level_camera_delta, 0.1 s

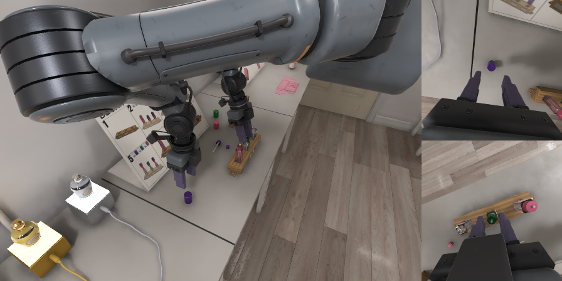R 135 555 692, 27 94 -22, -62 -1 -78, 34. L -70 527 463, 0 100 0, 46 0 89, 46. Camera 1440, 0 64 77, 100 0 0

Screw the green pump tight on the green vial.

R500499499506489507500 L500500500
